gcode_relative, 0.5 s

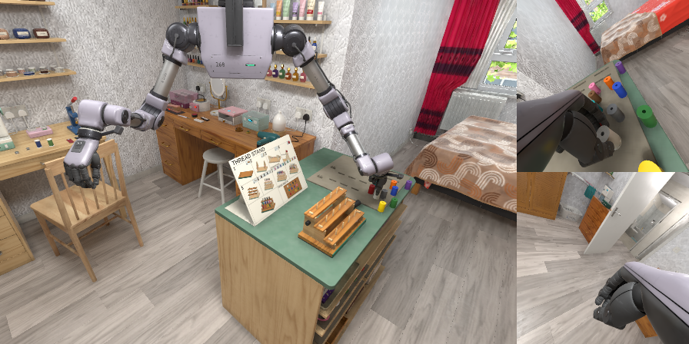R 529 -410 1058, 0 0 -100, 99 -14 0, 3, tips 15 37 125, 21 56 125, 5 55 125, -12 57 122, -30 57 109. L 131 675 809, 0 0 -100, 90 -43 0, 22, tips 15 -29 124, 22 -65 125, 5 -65 124, -11 -40 60, -27 -38 55. Base. Camera 1219 130 1510, -87 -3 -49, -4 100 2

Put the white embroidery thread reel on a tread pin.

T1 G91 G1 X0.0 Y0.0 Z0.0 A0.0 B0.0 C0.0 S4.0
T2 G91 G1 X-0.3 Y-0.5 Z30.3 A0.0 B0.0 C0.0 S6.1
T2 M100 (thumb) 0.8 -0.9 0.0
T2 M100 (index) 0.0 1.3 0.1
T2 M100 (middle) 0.0 1.6 -0.6
T2 M100 (ring) -0.2 -1.9 -3.0
T2 M100 (little) -0.1 -1.3 -2.7
